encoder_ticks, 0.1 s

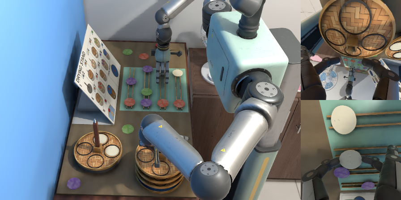R joints 82 106 -119 124 -57 -17 21, 223 -488 45, 0 0 -100, 15 99 0, 51, tips 0 -36 133, 23 92 138, 0 33 134, -23 91 139. L joints 95 53 -107 128 -56 16 -27, 345 102 186, -26 -44 -86, 95 -26 -15, 49, tips 0 35 130, 23 -103 129, 0 -32 132, -23 -103 129. Torso joints 846. Camera 559 983 1332, -13 -69 -71, -99 16 2
2979,3257,699,3463,1397,1849,2287,51,0,-36,133,23,92,138,0,33,134,-23,91,139,3128,2647,826,3504,1416,2234,1744,49,0,35,130,23,-103,129,0,-32,132,-23,-103,129,846

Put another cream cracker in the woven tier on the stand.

2999,3214,753,3529,1304,1843,2437,36,0,-32,132,23,91,138,0,28,132,-23,92,138,3128,2647,827,3502,1415,2236,1744,50,0,35,130,23,-103,129,0,-33,132,-23,-103,129,846
